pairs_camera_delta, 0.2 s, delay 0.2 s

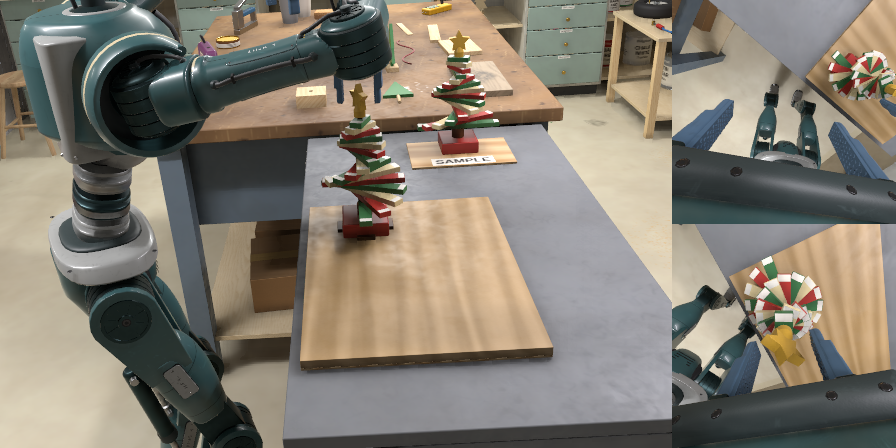R 42 -235 1333, 6 89 46, 99 2 -17, 58. L -107 -438 1443, 7 88 46, 44 39 -81, 110. Base. Camera 708, -7 -88 -47

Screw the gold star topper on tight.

R: position x=+0 y=+0 z=+1 rotation rx=-2.3 ry=-31.6 rz=-16.3 grip=-40 | L: position x=+0 y=+0 z=+0
